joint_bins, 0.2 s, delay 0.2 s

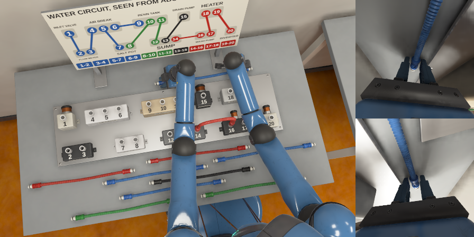R joints -11 56 47 -26 -99 97, 736 -188 20, 13 -42 -90, 99 1 14, 29. L joints -11 56 48 -27 -100 97, 733 194 20, 12 43 -90, -99 -1 -14, 29. Torso joints 489. Base. Camera 270 206 1361, 21 -4 -98, -16 -99 0

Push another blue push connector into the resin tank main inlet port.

128 128 128 128 128 128 0 128 129 126 128 128 128 0 128 128 128 128
